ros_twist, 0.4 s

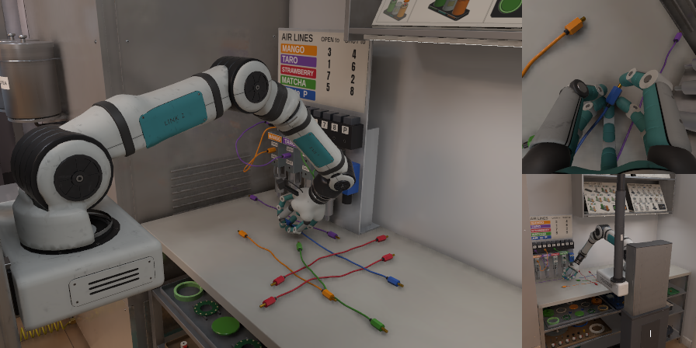R 695 239 32, -11 65 -76, 98 -7 -20, 20, tips 0 -18 147, 36 -12 147, 12 16 146, -9 13 147, -12 -4 146. Base. Camera -85 -710 594, 55 77 -32, 81 -58 0

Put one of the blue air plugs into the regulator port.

twist: {linear: {x: 0.000, y: 0.000, z: 0.000}, angular: {x: 0.00, y: 0.00, z: 0.00}}
gripper: {position: 0.000}
thumb: {thumb_x: 0.000, thumb_y: 0.000, thumb_z: 0.000}
index: {index_x: -0.024, index_y: 0.010, index_z: 0.003}
middle: {middle_x: -0.013, middle_y: -0.018, middle_z: 0.000}
ring: {ring_x: 0.000, ring_y: 0.000, ring_z: 0.000}
little: {little_x: -0.001, little_y: 0.002, little_z: 0.003}
cmd_vel: {linear: {x: 0.000, y: 0.000}, angular: {z: 0.000}}
